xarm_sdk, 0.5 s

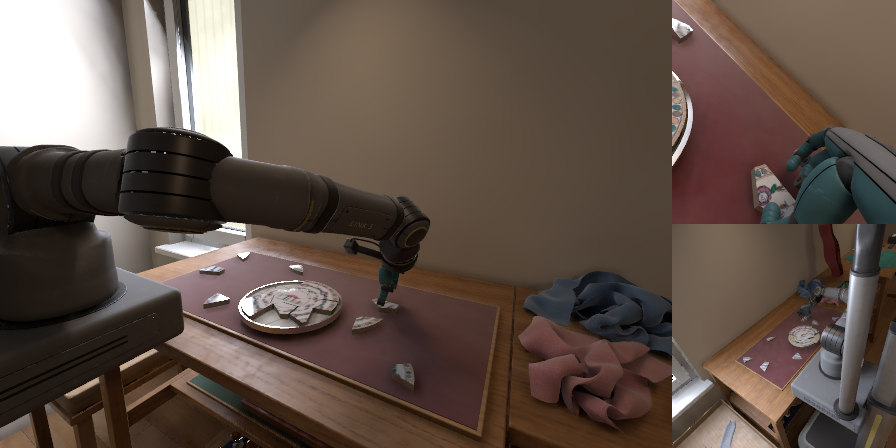R 453 -330 813, -3 16 -99, 99 17 0, 23, tips 14 15 90, 13 64 91, 5 37 62. Base. Camera -101 -534 1096, 85 49 -22, 50 -87 1
arm.set_servo_cartesian([453.1, -329.6, 812.7, 180.0, -9.5, 99.7])
arm.set_gripper_position(243)
arm.move_thumb(13.8, 14.9, 90.3)
arm.move_index(13.5, 64.1, 91.2)
arm.move_middle(5.2, 36.9, 62.0)
base.move(0.0, 0.0, 0.0)

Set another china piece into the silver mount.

arm.set_servo_cartesian([454.8, -331.6, 801.6, 180.0, -9.1, 99.4])
arm.set_gripper_position(244)
arm.move_thumb(13.8, 14.8, 90.3)
arm.move_index(13.5, 64.2, 91.2)
arm.move_middle(5.2, 36.9, 62.2)
